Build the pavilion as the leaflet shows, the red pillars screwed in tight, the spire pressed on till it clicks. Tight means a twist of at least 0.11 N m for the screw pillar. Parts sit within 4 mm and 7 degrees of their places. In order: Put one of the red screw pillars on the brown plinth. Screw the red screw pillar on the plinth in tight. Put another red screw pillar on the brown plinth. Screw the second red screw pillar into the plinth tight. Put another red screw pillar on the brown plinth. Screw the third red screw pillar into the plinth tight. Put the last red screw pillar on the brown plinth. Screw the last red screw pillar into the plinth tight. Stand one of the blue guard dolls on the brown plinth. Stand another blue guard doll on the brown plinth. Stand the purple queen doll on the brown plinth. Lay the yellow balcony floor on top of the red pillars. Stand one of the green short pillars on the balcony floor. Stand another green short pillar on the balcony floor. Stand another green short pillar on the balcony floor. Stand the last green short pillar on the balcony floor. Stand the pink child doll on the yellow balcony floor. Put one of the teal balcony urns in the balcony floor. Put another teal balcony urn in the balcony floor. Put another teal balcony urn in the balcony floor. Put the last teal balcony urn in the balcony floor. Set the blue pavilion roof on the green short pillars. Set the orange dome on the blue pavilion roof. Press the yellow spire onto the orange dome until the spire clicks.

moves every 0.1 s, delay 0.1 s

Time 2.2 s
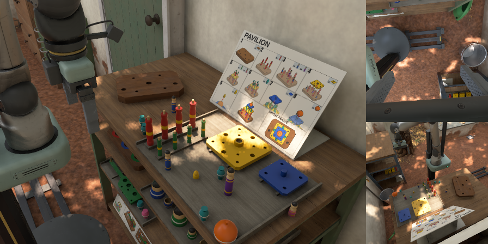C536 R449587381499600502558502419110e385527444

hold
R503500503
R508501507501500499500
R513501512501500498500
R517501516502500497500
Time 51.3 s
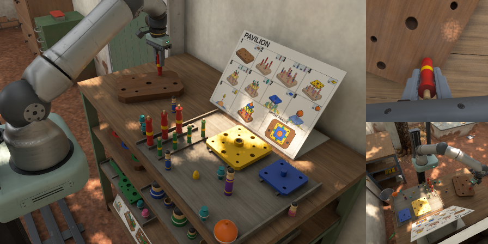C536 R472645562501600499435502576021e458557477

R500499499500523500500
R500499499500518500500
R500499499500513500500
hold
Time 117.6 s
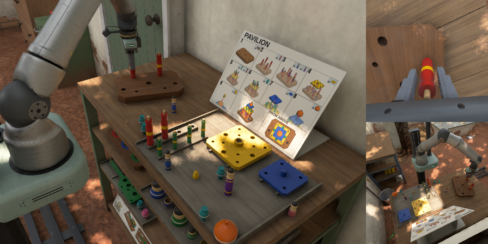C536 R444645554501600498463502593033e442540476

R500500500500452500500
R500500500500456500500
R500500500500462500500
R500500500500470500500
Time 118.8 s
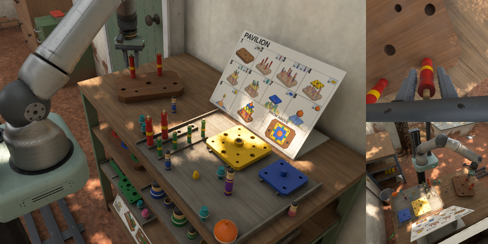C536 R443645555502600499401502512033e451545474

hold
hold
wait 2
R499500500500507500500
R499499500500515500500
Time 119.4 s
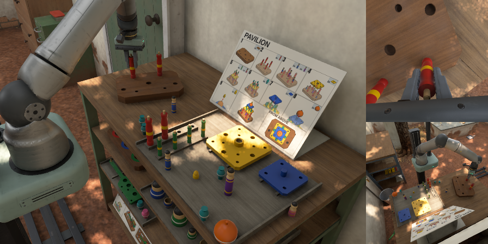C536 R443645555502600499401502513021e451545474

R500499500500522500500
R500500500500529500500
R500499500500538500500
R500499500500544500500
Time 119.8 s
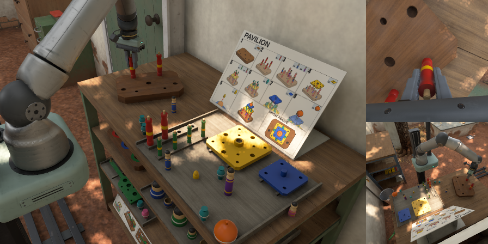C536 R443645555502600499413502549021e449544475

R500499500500546500500
R499499500500546500500
R500499500500546500500
R500499500500546500500e482493504
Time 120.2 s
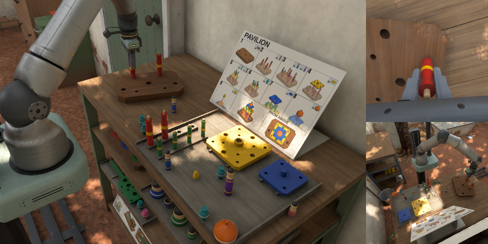C536 R444645555500600498466502594021e443541476

R500499500500546500500
R500499500500547500500
R500499500500547500500
R500500500500546499500
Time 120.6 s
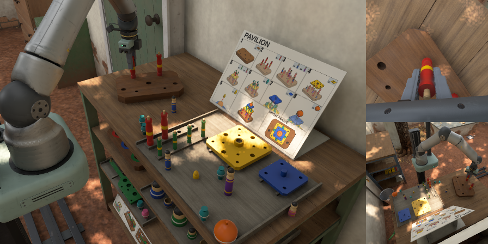C536 R444645554499600498535502594021e436539478

R501500500500546500500
R501500500500547500500
R501500500500546499500
R500500500500546500500
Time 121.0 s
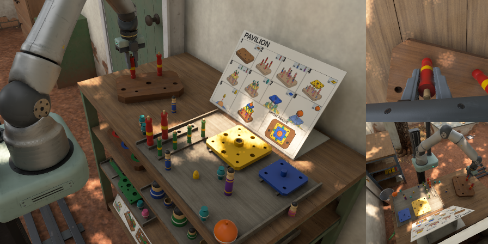C536 R444645554498600499588502548021e430538479

R500500500500546500500
R500501500500546500500
R500500500500546500500
R500500500499546500500
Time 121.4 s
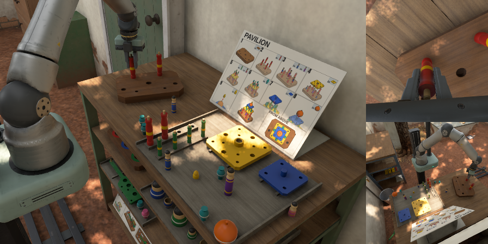C536 R443645554498600501598502480021e424537481

R500500500500546500500
R499500500500546500500
R499500500500547500500
R500500500500547500500
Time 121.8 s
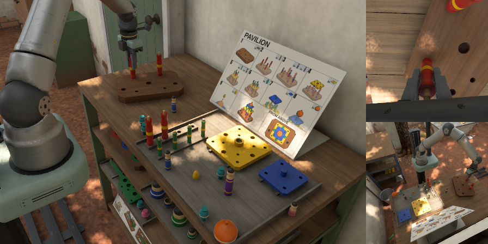C536 R443645554499600502561502421021e418537483

R500500500500546500500
R500500500500546500500
R500500500500546500500
R500500500500545500500
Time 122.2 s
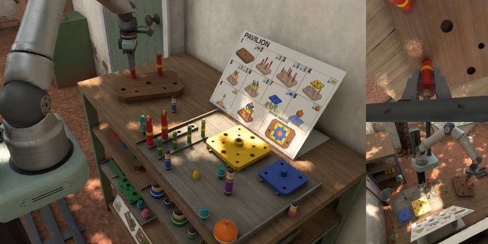C536 R443645554500600502495502400021e412538485

R500500500500536500500e486504505
R500500500500527500500
R500500500500522500500
R500500500500519500500
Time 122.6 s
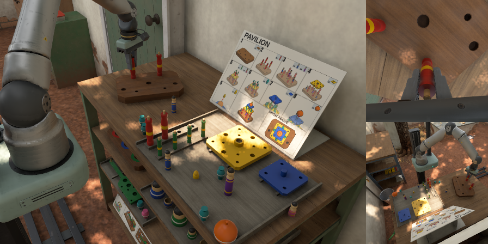C536 R443645554501600501447502415021e406540486

R500500500500516500500
R500500500500514500500
R500500499500513500500
R501501499500512500500
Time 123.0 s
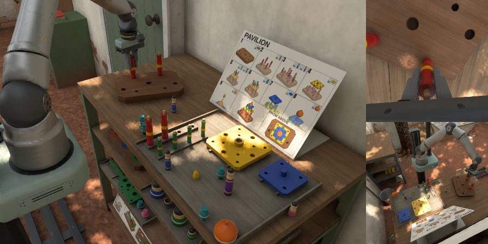C536 R443645555502600501428502430021e404541487

R501501499500511500500
R500500500500512500500
R500500500500512500500
R500500500500512500500
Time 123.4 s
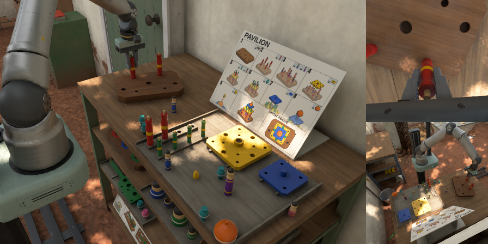C536 R443645554501600501417502444021e403541488

R500500500500512500500
R500500500500512500500
R500500500500512500500
R500500500500512500500
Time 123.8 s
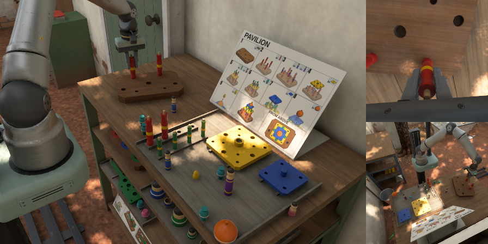C536 R443645554502600501409502459021e401542488

R500500500500511500500
R500500500500510500500
R500500500500509500500
R500500500500508500500
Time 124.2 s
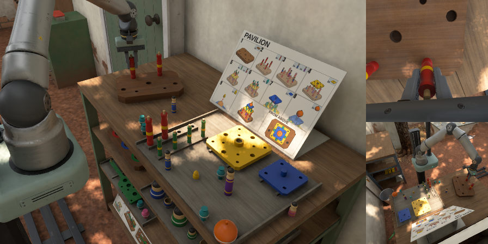C536 R443645555502600500404502473021e400542488

R501500500500507500500
R501499500500505500500
R501500501500504500500
R500500501500503500500
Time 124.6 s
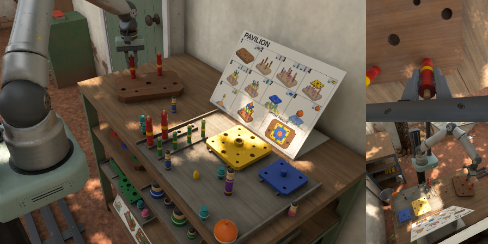C536 R443645554502600500402502481021e399543489

R500500501500502500500
R500500501500502500500
hold
R500499500500502500500
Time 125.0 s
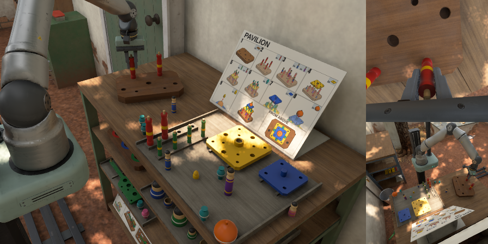C536 R443645555502600500401502484021e399543489

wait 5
R500498500
hold
hold
R500498501500503500500
R500499501500506500500
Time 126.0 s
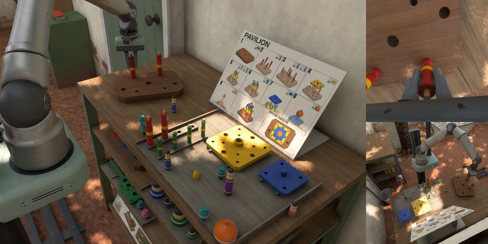C536 R443645555502600500401502485021e399543489

R500499500500509500500
R500499500500511500500
R500499500500513500500
R500499500500514500500
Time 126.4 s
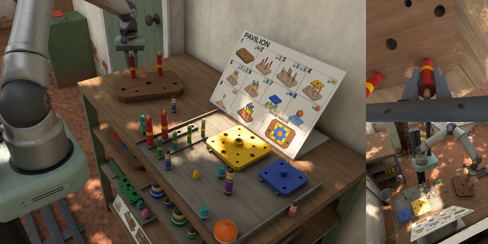C536 R443645555502600500400502497021e398544489

R500499500500514500500
R500499500500513500500
R500499500500511500500
R500499500500510500500
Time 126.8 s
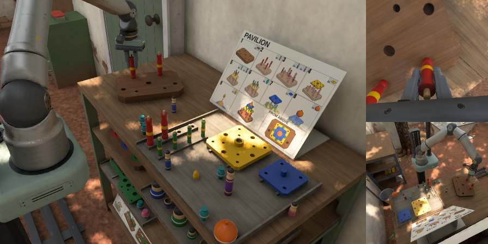C536 R444645555502600500401502516021e396545490

R500500500500508500500
R499500500500506500500
R500500500500504500500
R500500500500503500500
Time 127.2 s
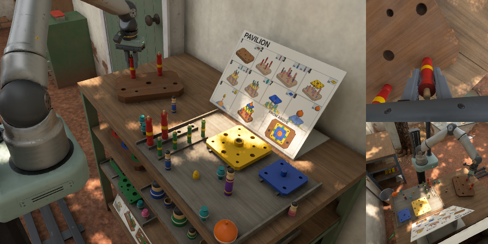C536 R444645555502600500404502528021e395545490

R500500500500503500500
hold
R500500499500502500500
hold
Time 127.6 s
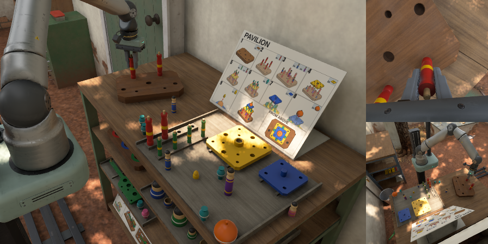C536 R444645555502600499405502530021e395545490

hold
hold
R499500499500502500500
hold
R500500499500502500500
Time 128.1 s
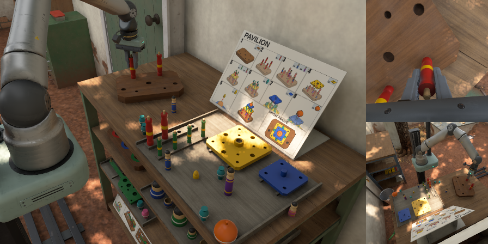C536 R444645555502600500405502532021e395545490

hold
hold
R500499499
R499499499500502500500
hold
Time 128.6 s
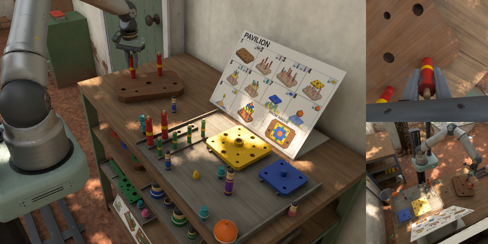C536 R444645555502600500406502533021e395545490

R500499499500502500500
hold
hold
R500499499500501500521
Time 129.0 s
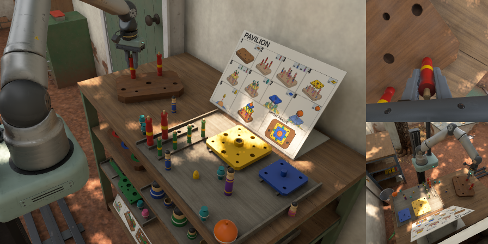C536 R444645555502600500406502535021e395545490

hold
hold
hold
hold
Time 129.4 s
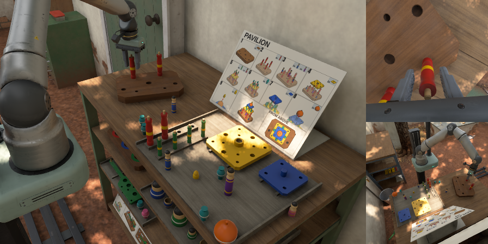C536 R444645555502600499406502535042e395545490

hold
hold
hold
R500501500
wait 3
R499494500500497500500
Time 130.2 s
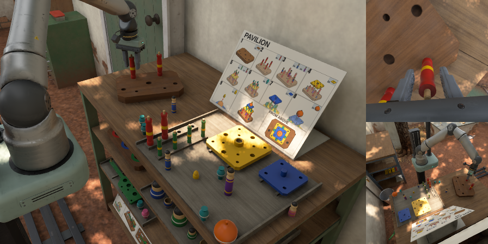C536 R444645555502600499407502535042e395545490

R499486500500494500500
R500478500500491500500
R500473500500489500500
R499466500500486500500
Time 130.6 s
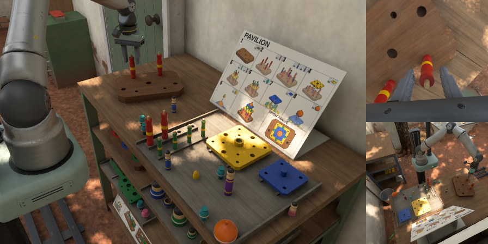C536 R443638555502600500403502525042e395542488

R499462498500483500500
R501468494500482500500e502485487
R504477489499481500500
R505486485499481500500
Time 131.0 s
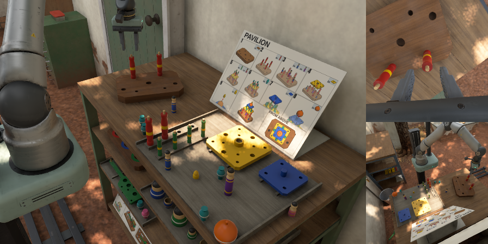C536 R444624553502600500400502500042e396535482

R507491481500482500500
R508496479500482500500
R510499477500482500500
R510501478500482500500
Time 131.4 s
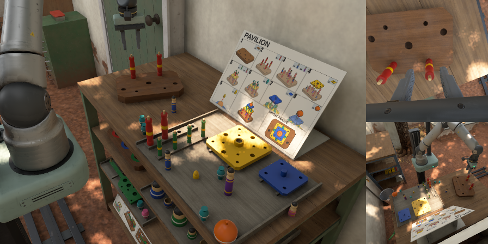C536 R447620544502600501404502472042e399529476

R509501478500481500500
R509501478499481500500
R509501479499482500500
R509500478500482500500
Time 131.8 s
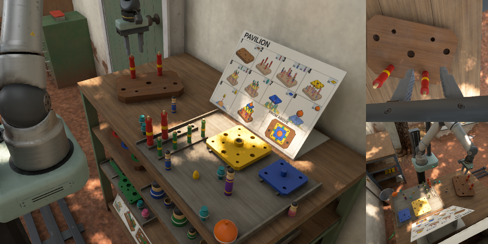C536 R451621535502600501416502446042e402524469

R508500478500482500500
R508500478500482500500
R508500479500482500500
R508500478500481500500
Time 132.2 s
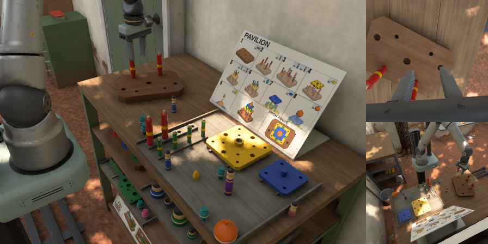C536 R455621525501600502434502425042e406519463

R508500477500481500500
R509500477499482500500
R508500478499482500500
R509500479500482500500
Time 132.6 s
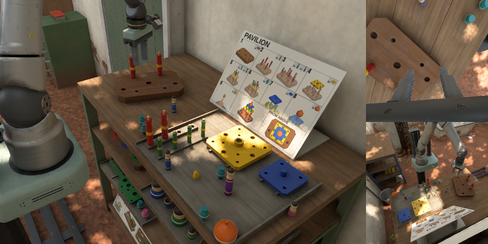C536 R459621515501600502459502409042e409516456

R509500478500482500500
R508500478500482500500
R508500478500482500500
R508500478499481500500
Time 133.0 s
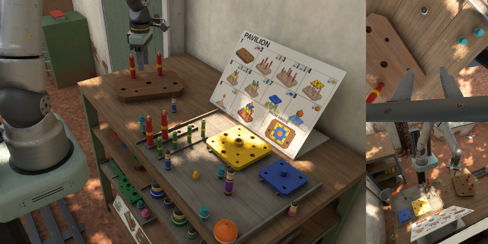C536 R463621506501600502485502401042e412513450

R508500478499481500500
R508500478500482500500
R509501478500482500500
R509501479500482500500
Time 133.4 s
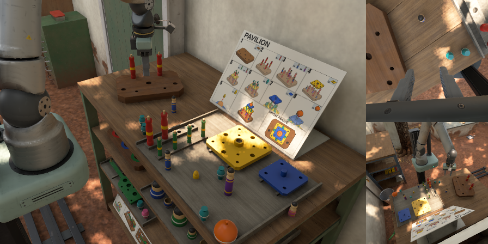C536 R467621496500600502514502401042e415511444

R509501479500482500500
R509500478499482500500
R509500477499481500500
R508501477500481500500
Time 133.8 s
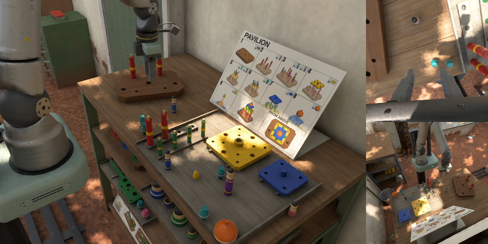C536 R471621487500600502541502409042e416509439

R507501477500482500500
R508500478500482500500
R508499478500482500500
R509499477500482500500
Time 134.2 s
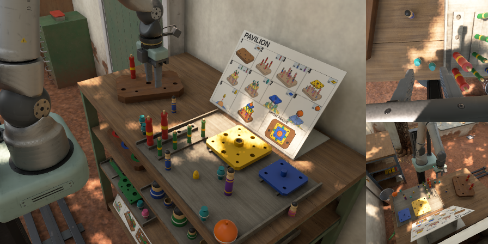C536 R475622477499600502565502424042e417508434

R509501478499481500500
R509501479499481500500
R509501479500482500500
R509502478500482500500
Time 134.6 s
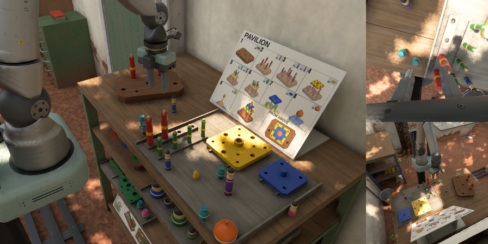C536 R479622467498600501584502446042e418507430

R509505479500482500500
R509513480500482500500
R508523482500483500500
R504534489500488500500e517508519
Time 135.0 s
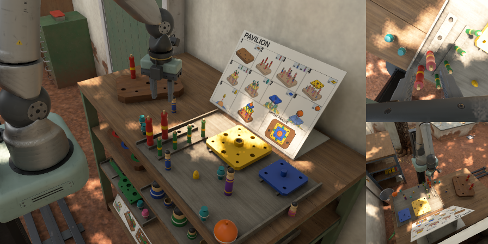C536 R483626458498600501596502471042e421508429

R500541495500493499500
R500538500499495499500
R501531500500497500500
R500523500500498500500
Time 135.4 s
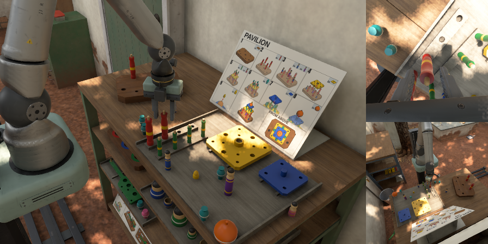C536 R484642456498600500598502482042e429512439

R499516500
R500509500
hold
hold
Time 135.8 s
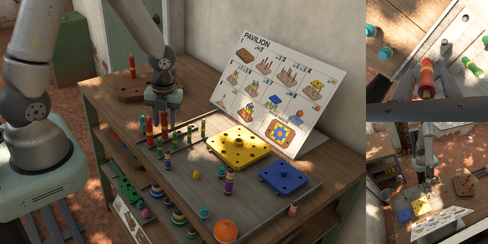C536 R484649456498600500598502483042e435515443

hold
R500500501500500500460
R500500501500500500460
R500500500500500500472
hold
